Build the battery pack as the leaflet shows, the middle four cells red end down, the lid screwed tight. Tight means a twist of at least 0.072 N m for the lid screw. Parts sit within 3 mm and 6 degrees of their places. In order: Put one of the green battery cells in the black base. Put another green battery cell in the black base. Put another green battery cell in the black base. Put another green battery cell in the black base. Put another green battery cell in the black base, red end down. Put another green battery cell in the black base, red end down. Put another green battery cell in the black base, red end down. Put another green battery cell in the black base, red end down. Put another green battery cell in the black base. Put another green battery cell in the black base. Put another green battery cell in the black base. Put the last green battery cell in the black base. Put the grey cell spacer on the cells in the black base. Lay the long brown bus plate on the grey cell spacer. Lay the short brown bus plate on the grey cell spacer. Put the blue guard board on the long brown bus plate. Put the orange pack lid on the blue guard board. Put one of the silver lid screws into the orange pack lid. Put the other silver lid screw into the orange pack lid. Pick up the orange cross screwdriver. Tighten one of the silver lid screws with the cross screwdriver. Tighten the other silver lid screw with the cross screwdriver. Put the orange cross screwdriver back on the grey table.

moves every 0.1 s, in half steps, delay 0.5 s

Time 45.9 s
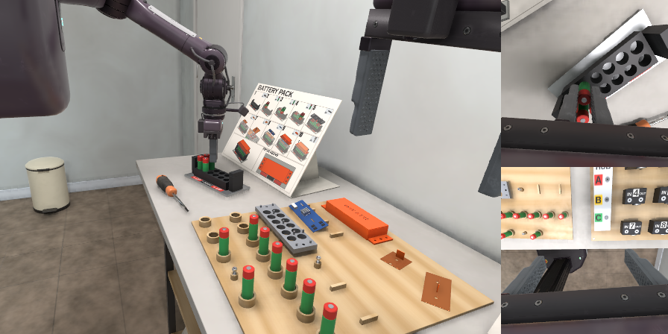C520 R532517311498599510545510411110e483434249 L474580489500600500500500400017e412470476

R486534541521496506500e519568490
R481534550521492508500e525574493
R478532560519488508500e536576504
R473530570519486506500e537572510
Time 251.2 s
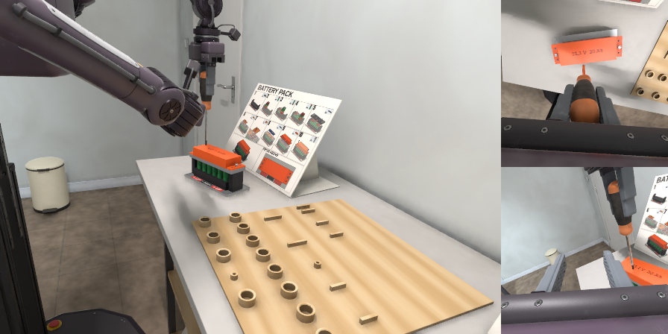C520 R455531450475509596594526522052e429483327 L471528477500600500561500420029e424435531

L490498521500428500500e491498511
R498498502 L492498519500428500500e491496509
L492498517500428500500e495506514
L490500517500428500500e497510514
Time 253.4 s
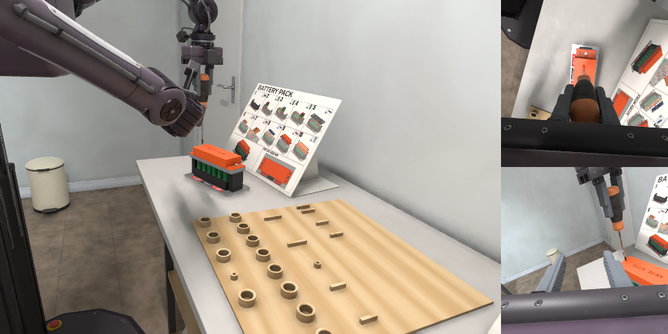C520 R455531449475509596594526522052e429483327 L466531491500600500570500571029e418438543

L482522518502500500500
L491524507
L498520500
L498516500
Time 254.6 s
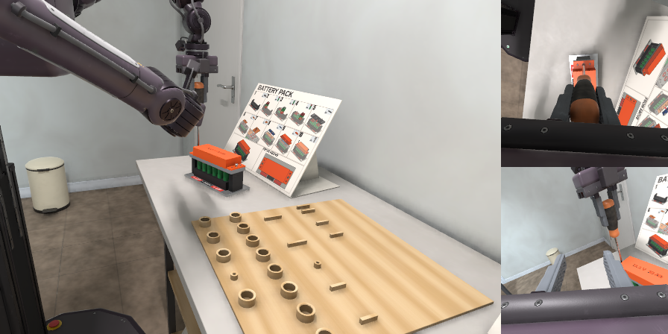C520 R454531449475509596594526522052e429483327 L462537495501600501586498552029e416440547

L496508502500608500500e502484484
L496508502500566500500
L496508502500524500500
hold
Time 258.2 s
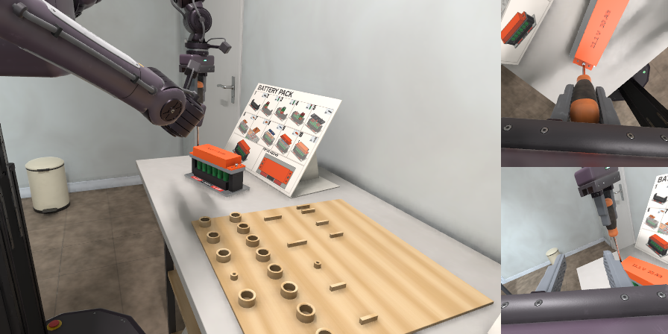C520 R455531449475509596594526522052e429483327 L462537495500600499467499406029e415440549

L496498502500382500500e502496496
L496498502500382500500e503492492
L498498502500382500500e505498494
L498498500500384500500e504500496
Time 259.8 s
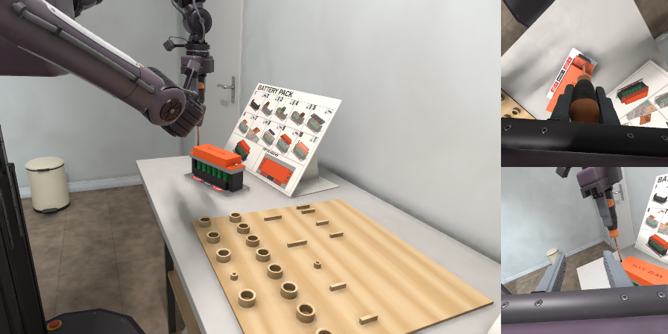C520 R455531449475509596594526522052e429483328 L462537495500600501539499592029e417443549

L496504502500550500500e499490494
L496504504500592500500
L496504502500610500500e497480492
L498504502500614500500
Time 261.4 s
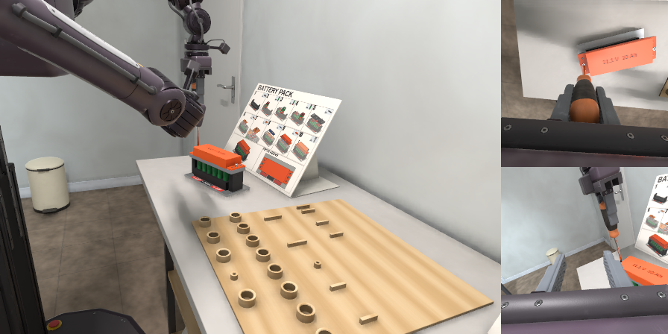C520 R455531449475509596594526522052e430483328 L462538495501600499536499407029e414432544

L496504504500614500500
L496504504500610500500e507502495
L496504502500584500500e508510499
L496504502500554500500
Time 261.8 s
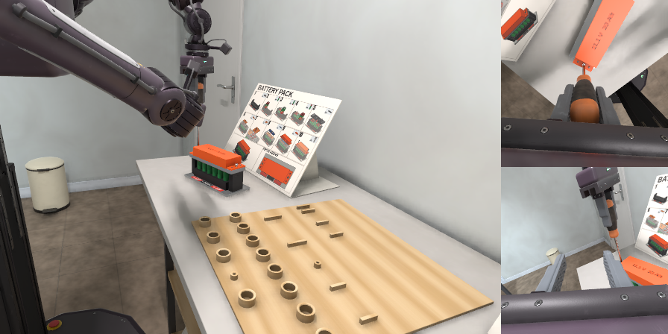C520 R455531449475509596594526522052e429483328 L462538495500600499452499412029e414432543

L498504502500542500500
L498504502500540500500
L496504502500540500500
L496504502500540500500e506506499
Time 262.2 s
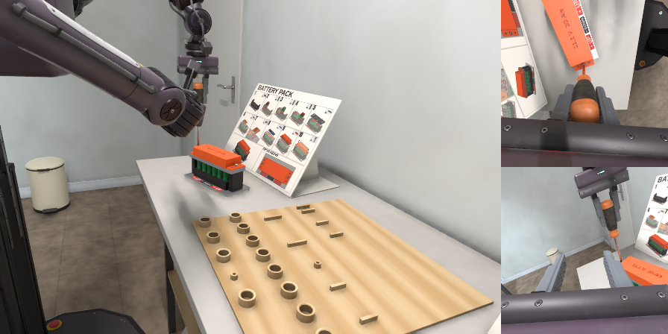C520 R455531449475509596594526522052e429483328 L462538495500600499403499475029e414432543

L496504502500538500500e510516505
L498504504500538500500
L498504504500540500500
L496504502500540500500
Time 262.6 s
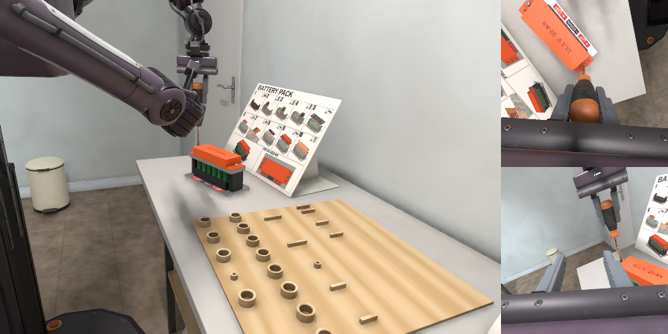C520 R455531449475509596594526522052e429483327 L462538495499600500400499506029e415431542

L496504502500538500500
L496502502500534500500
L498498502500510500500
L498492502500486500500
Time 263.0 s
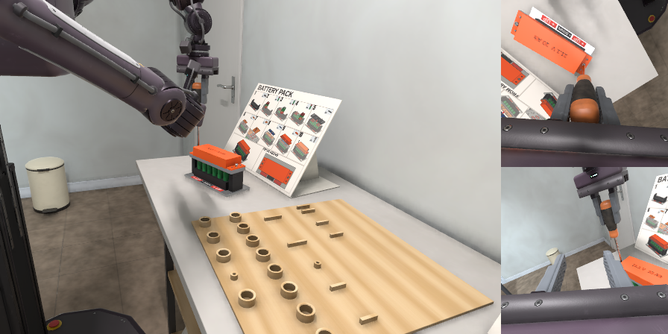C520 R455531449475509596594526522052e430483328 L462538495499600500406499534029e415432543

L498492502500480500500
L496496502500484500500
L496498502500488500500
L496498502500488500500
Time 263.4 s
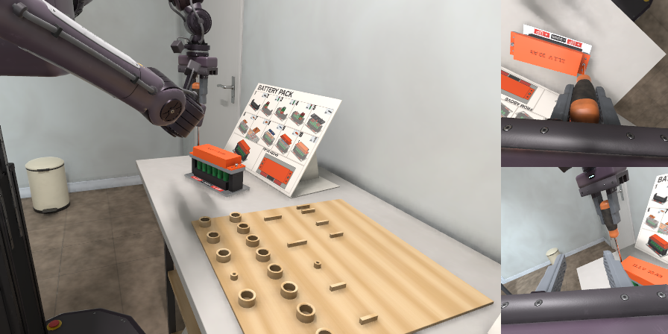C520 R455531449475509596594526522052e430483328 L462538495499600500417499556029e415431542

L498498502500488500500
L498500502500480500500
L498500502500444500500
L496500500500404500500
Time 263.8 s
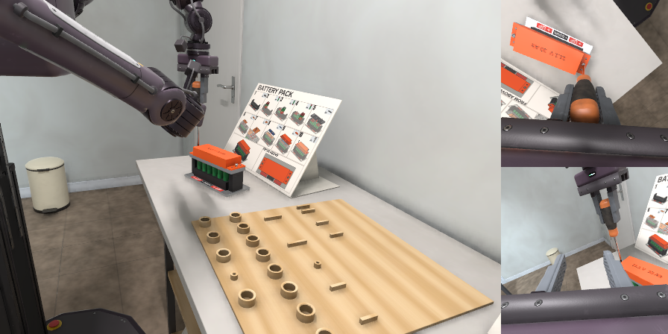C520 R455531449475509596594526522052e429483328 L461537495499600500410499544029e415431542

L496498502500386498500
L498498502500384498500e503522512
L498498502500384500500
L498498500500384500500
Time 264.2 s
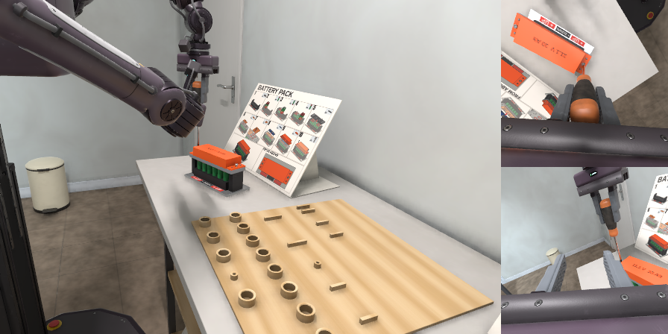C520 R455531449475509596594526522052e429483327 L462537496499600500404499529029e415432543

L496500500500384500500e503516508
L496500502500382500500e501510506
L498498502500382498500
L498498502500390498500
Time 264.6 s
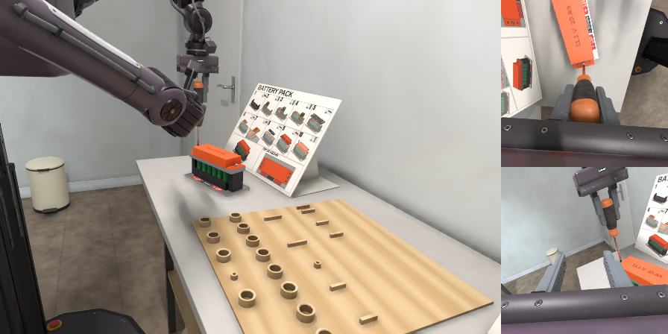C520 R455531449475509596594526522052e429483327 L462537496499600499415499447029e415437546

L496500502500416500500e504512504
L498500502498446500500
L498498500500460500500
L496498500500460500500
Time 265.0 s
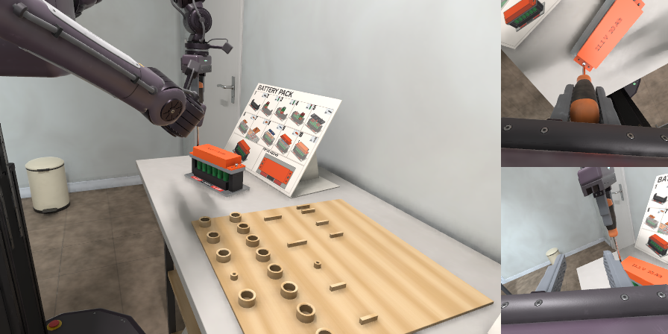C520 R455531449475509596594526522052e429483327 L462537495500600499489499401029e416441549

L496498500500460500500
L498498502500456500500e500492496
L498498502500430500500e501488492
L496498502500400500500
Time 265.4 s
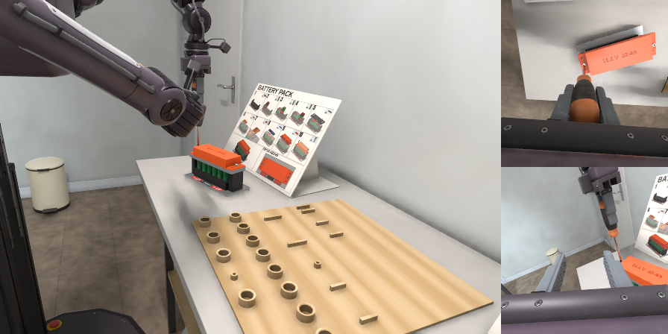C520 R455531449475509596594526522052e429483327 L462537496501600499544499410029e416444550

L496498502500386500500e502496496
L498500502500384500500e505496494
L498498502500384500500e503492492
L498498502498382500500e503494492
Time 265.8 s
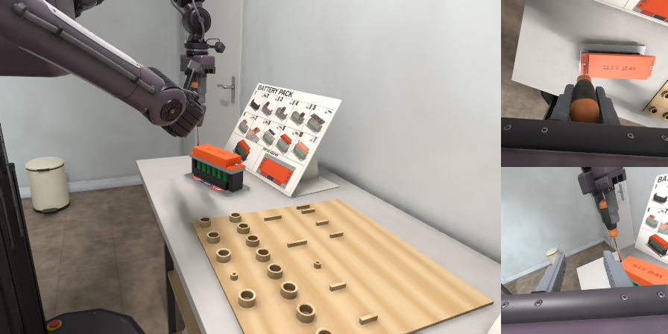C520 R455531449475509596594526522052e429483327 L462537495501600500573499431029e416444550

L496498500500382500500
L496500502500382500500e505500494
L498504502500384498500e504500496
L498506502500400498500
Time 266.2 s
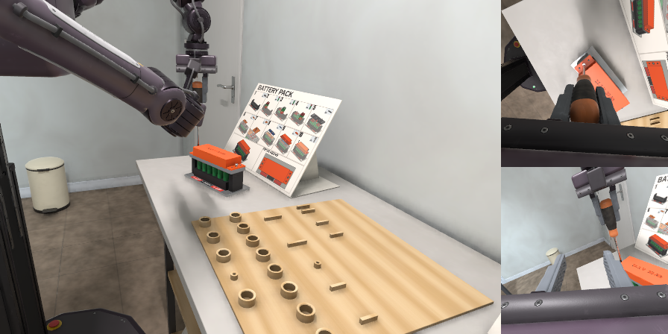C520 R455531449475509596594526522052e429483327 L462537495501600501600499510029e416444550

L496506502500480500500e504506500
L498506504500560500500
L498506502500560500500
L498506502500524500500
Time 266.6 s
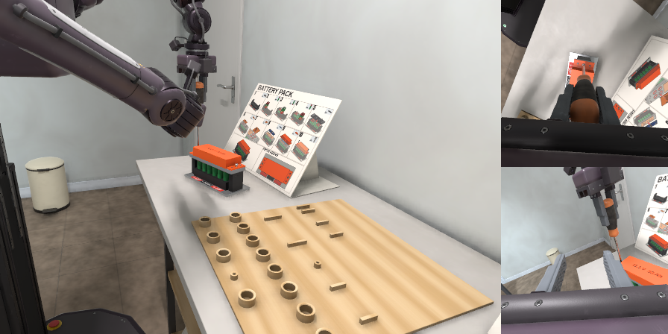C520 R455531449475509596594526522052e429483327 L462537496501600501554499584029e417443549

hold
hold
L496504502500550500500e501490492
L496504502500598500500
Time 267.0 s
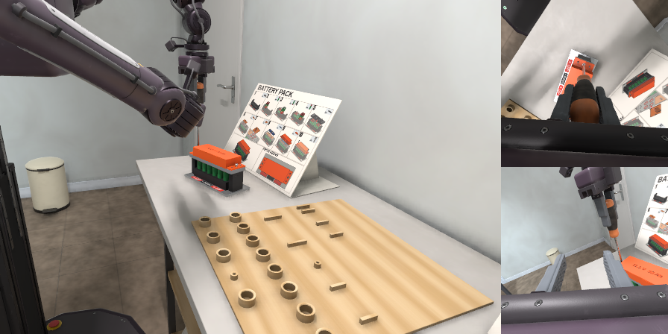C520 R455531449475509596594526522052e429483328 L462538495501600501552499585029e417443549

L496504502500612500500e497482492
L496504502500614500500
L496504502500616500500e497480490
L496504502500616500500
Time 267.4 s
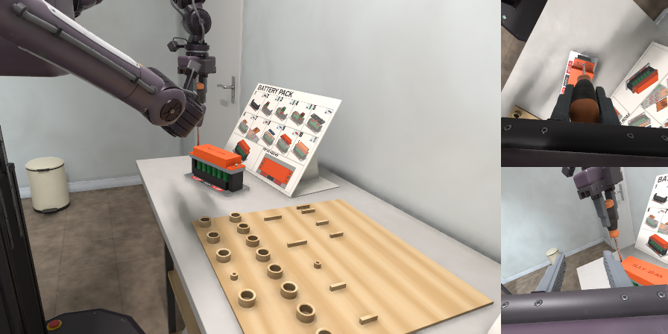C520 R455531449475509596594526522052e430483328 L462538495501600501560499580029e417443549

L496504502500616500500e499480486
L496504502500616500500
L496504502500614500500e500480482
L496504502500614500500e501494490
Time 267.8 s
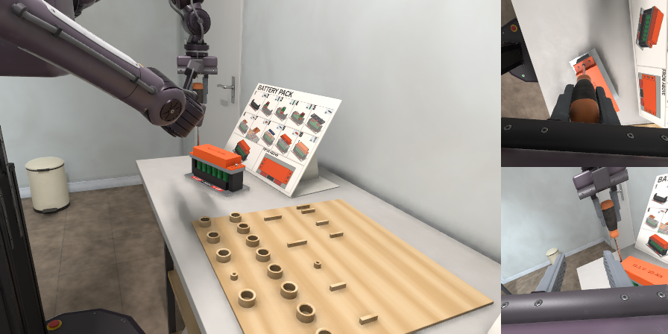C520 R455531449475509596594526522052e429483328 L462538495501600500600499509029e416439547

L496504502500616500500
L496504502500616500500e506508501
L496504502500616500500
L496504504500614500500e506504497
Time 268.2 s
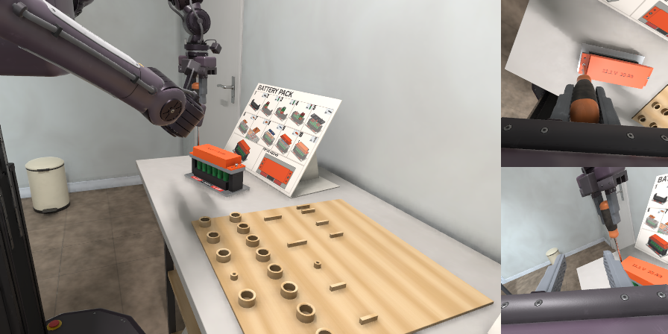C520 R455531449475509596594526522052e430483328 L462538495501600499571499430029e415434545

L496504502500614500500e504504496
L496504502500616500500e506506497
L496504504500616500500e506504497
L496504504500616500500
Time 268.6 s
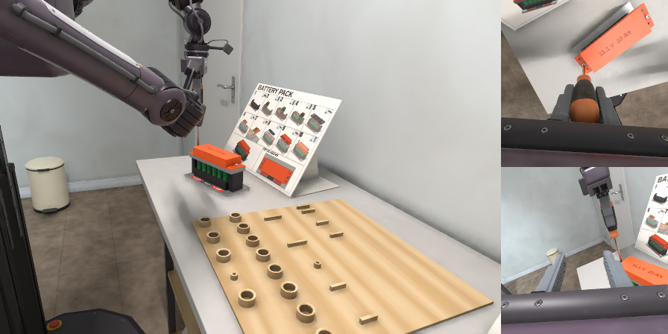C520 R455531449475509596594526522052e429483327 L462538495501600499493499400029e414432543

L496504504500614500500e507504495
L498504502502614500500
L498504502502616500500e509506495
L498502502500606500500
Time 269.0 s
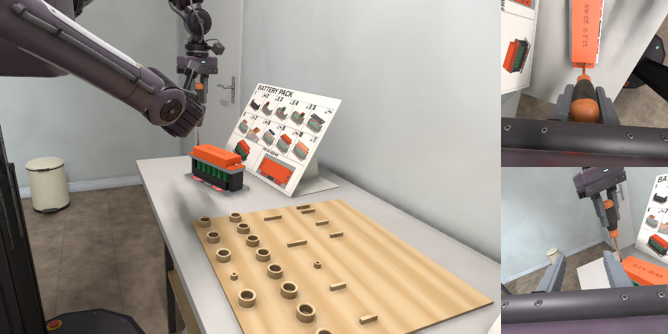C520 R455531449475509596594526522052e429483327 L462538495500600499420499440029e415432543

L498498504500554500500
L496494504500498500500
L496492502500472500500
L496494502500460500500
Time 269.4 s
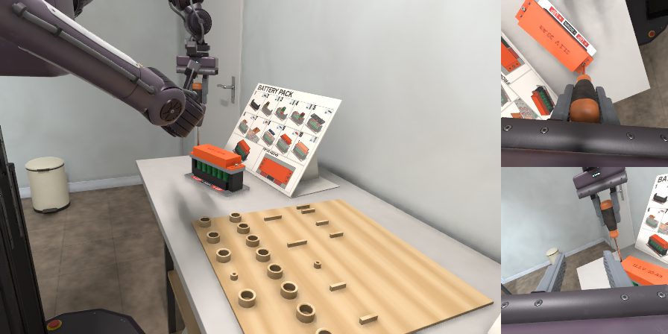C520 R455531449475509596594526522052e430483328 L462538495499600500402499522029e415431542

L498498502500430500500
L498500500500400500500
L498500502500386500500
L496500502500384500500e505522513
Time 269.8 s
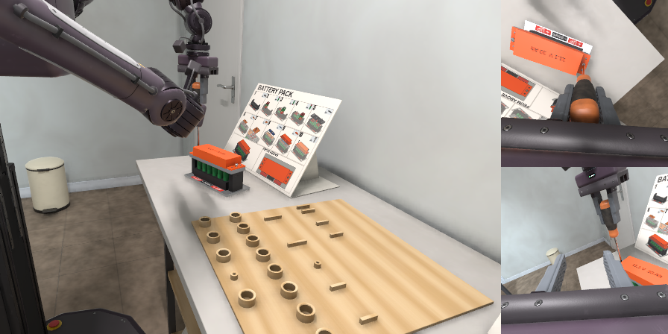C520 R455531449475509596594526522052e429483328 L462537496499600500412499547029e415431542

L496498502500384500500
L498498500500384498500
L496500502500382500500e501512506
L496498502500382500500
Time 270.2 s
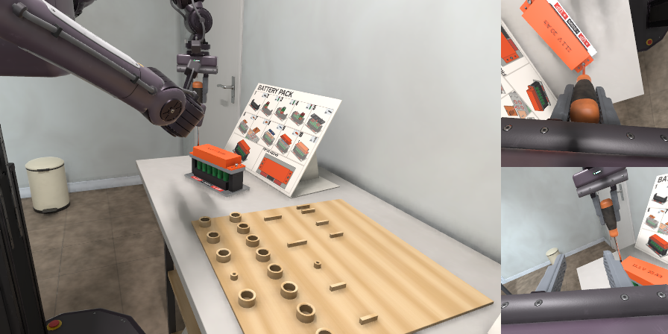C520 R455531449475509596594526522052e429483327 L462537495499600500401499489029e415435545

L498498502500384500500
L498500502500384500500e505522509
L498498502500384500500
L498498502500382500500e502500498
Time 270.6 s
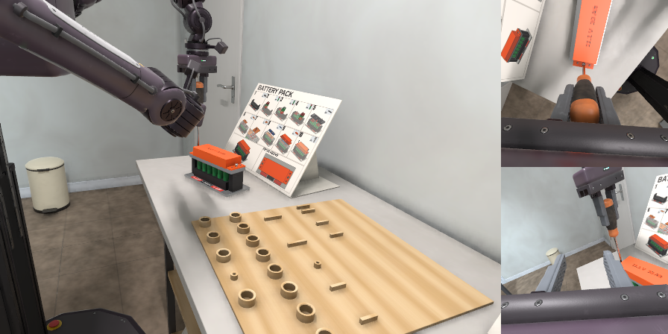C520 R455531449475509596594526522052e429483327 L462537495500600499447499415029e416440548

L496500500500382500500e502496496
L496498500500384500500e502500498
L496498502500384500500e502496496
L498498502500384500500
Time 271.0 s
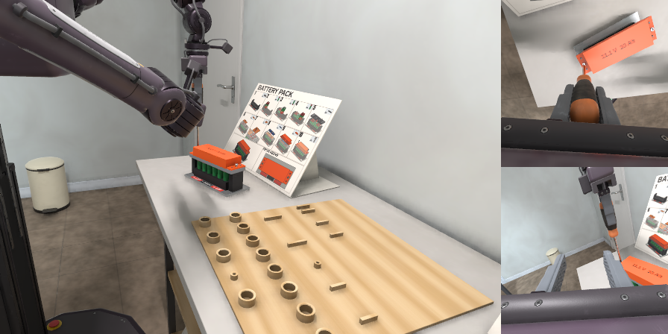C520 R455531449475509596594526522052e429483327 L462537495501600499532499405029e416443550

L498498502500382500500e505498494
L498500502500382500500e503494494
L498498500500384500500e503496494
L496500500500382500500e502496496
